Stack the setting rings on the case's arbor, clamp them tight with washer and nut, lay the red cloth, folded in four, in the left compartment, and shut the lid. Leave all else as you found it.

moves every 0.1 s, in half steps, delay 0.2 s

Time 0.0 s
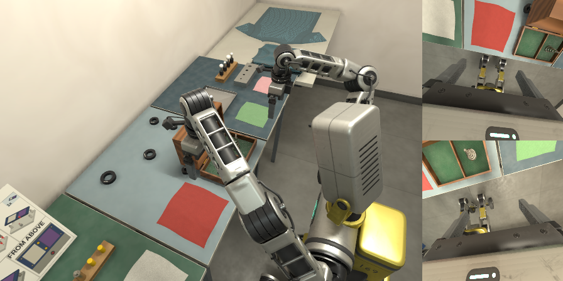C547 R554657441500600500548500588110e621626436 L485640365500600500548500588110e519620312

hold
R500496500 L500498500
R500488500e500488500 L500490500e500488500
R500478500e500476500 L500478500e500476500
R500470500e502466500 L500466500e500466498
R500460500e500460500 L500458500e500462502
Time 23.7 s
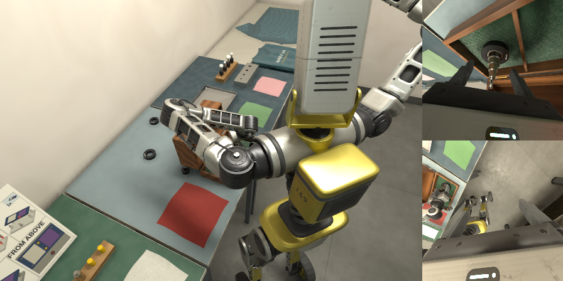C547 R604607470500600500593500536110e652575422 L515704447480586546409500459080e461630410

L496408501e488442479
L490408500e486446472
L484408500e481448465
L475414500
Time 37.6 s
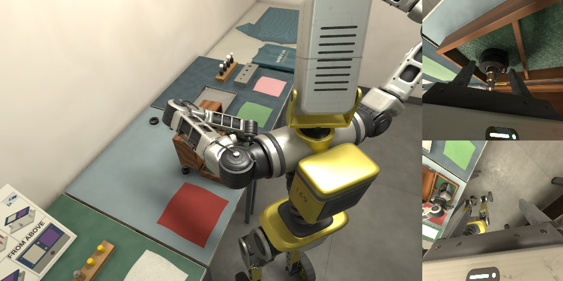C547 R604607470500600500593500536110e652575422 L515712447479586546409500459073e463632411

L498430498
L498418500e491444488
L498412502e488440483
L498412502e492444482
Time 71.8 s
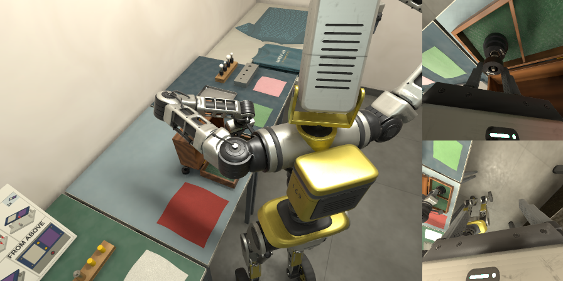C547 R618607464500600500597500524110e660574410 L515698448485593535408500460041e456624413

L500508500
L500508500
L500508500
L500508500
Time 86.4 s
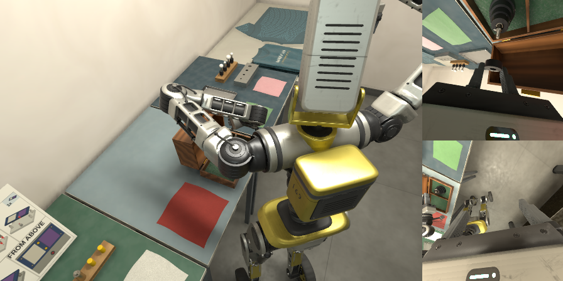C547 R618607464500600500597500524110e660575410 L514680448470570564410501457035e461621417

L502522498
hold
hold
hold
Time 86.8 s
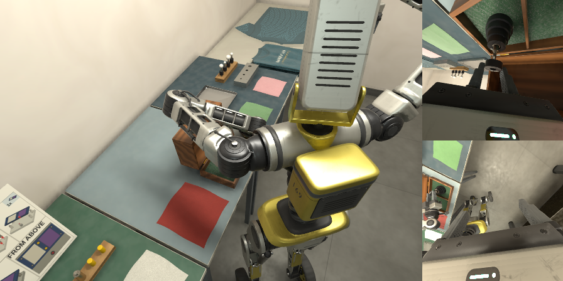C547 R618607464500600500597500524110e660574410 L514692448470571564409500458035e463628419

hold
L500502502
L501506504
L502510502
L500510500
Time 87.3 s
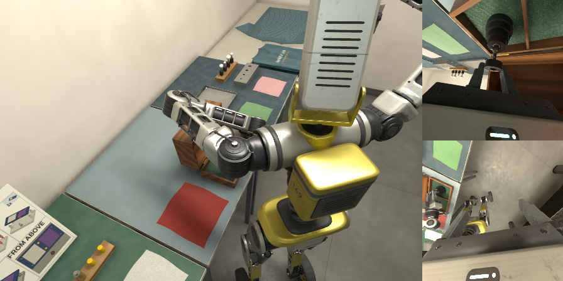C547 R618607464500600500597500524110e660574410 L514692448470571564409500458035e463628419

L500508500
L500508500
L500508500
L500508500
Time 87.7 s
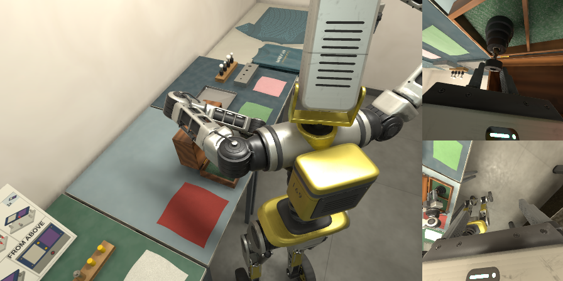C547 R618607464500600500597500524110e660574410 L514694448470571564410500457035e463630419

L500508500
L500508500
L500508498
L500508498
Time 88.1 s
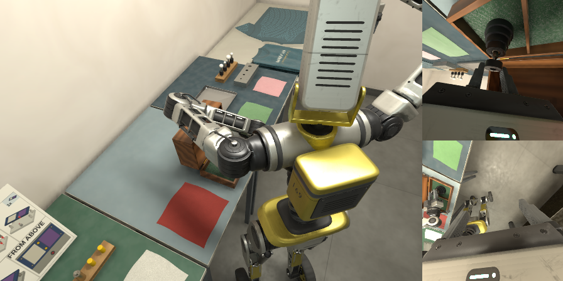C547 R618607464500600500597500524110e660574410 L514696448470571564409500458035e463631419

L500508500
L500508500
L500510500
L502510500
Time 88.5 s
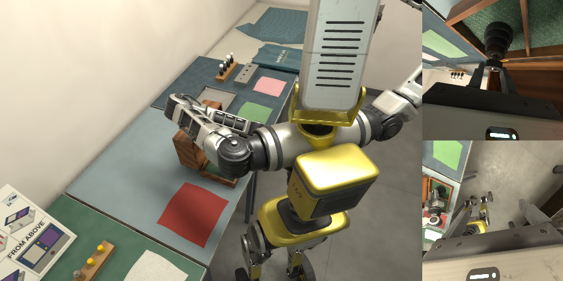C547 R618607464500600500597500524110e660574410 L514698448470571564409500457035e464632419

L500510500
L500508500
L500506500
L500506500
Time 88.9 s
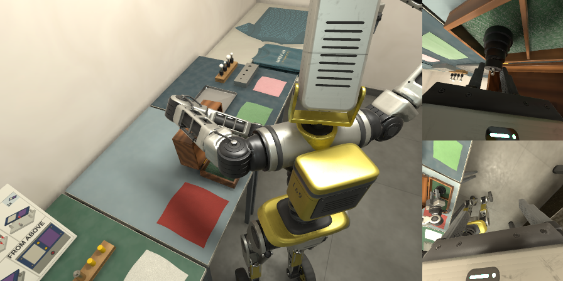C547 R618607464500600500597500524110e660574410 L514700448470571564409500458035e464634420

L500506500
L500504500
L500506500
hold
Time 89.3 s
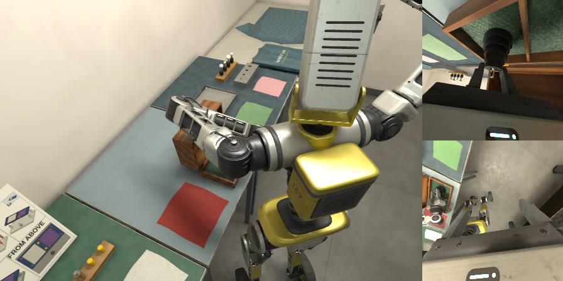C547 R618607464500600500597500524110e660574410 L514701448470571564410500457035e464635420

L500500500500500500500
hold
hold
hold
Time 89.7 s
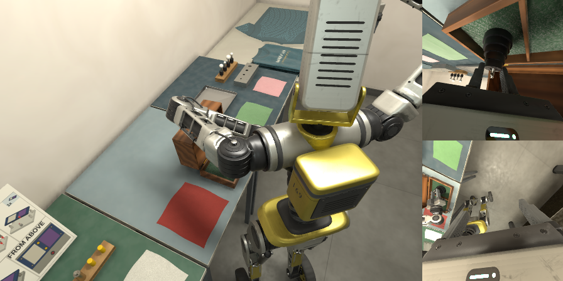C547 R618607464500600500597500524110e660574410 L514701448470570564410500457035e465635420

hold
hold
L500500500500500500515
hold
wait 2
